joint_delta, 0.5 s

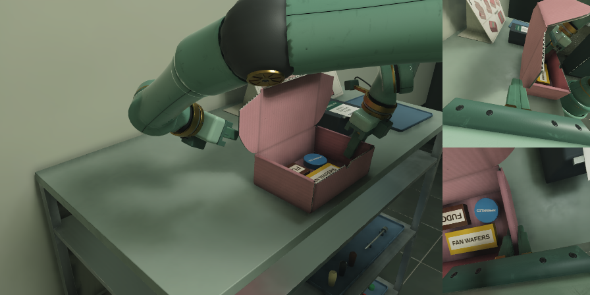R joints 91 16 -123 108 75 -75 128, 420 -57 861, 31 0 -95, -1 -100 0, 9. L joints 90 40 -124 57 -23 76 43, 551 217 950, 0 -87 -50, -100 1 0, 0. Torso joints 369. Base. Camera 42 743 1290, 64 -62 -45, -70 -72 1

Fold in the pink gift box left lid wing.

R500500500500499499501492 L522563495624503419529500
